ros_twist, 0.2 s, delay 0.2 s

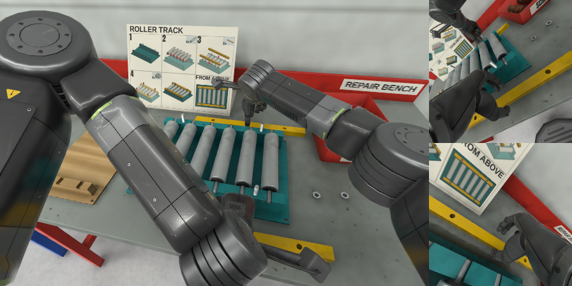R 711 26 35, 0 0 -100, 100 -2 0, 45, tips 15 17 124, 24 76 126, 6 76 125, -10 40 66, -21 39 60. L 332 13 33, 1 0 -100, -100 2 -1, 44, tips 15 -17 124, 23 -77 126, 6 -76 125, -10 -40 66, -22 -39 59. Base. Camera 160 18 460, 69 16 -71, 20 -98 -3

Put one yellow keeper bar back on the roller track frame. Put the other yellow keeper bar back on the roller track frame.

right_twist: {linear: {x: 0.003, y: 0.003, z: -0.038}, angular: {x: 0.00, y: 0.00, z: 0.00}}
right_gripper: {position: 0.044}
right_thumb: {thumb_x: 0.000, thumb_y: 0.000, thumb_z: 0.000}
right_index: {index_x: 0.000, index_y: 0.000, index_z: 0.000}
right_middle: {middle_x: 0.000, middle_y: 0.000, middle_z: 0.000}
right_ring: {ring_x: 0.000, ring_y: 0.000, ring_z: 0.000}
right_little: {little_x: 0.000, little_y: 0.000, little_z: 0.000}
left_twist: {linear: {x: -0.001, y: -0.003, z: -0.038}, angular: {x: 0.00, y: 0.00, z: 0.00}}
left_gripper: {position: 0.044}
left_thumb: {thumb_x: 0.000, thumb_y: 0.000, thumb_z: 0.000}
left_index: {index_x: 0.000, index_y: 0.000, index_z: 0.000}
left_middle: {middle_x: 0.000, middle_y: 0.000, middle_z: 0.000}
left_ring: {ring_x: 0.000, ring_y: 0.000, ring_z: 0.000}
left_little: {little_x: 0.000, little_y: 0.000, little_z: 0.000}
cmd_vel: {linear: {x: 0.000, y: 0.000}, angular: {z: 0.00}}
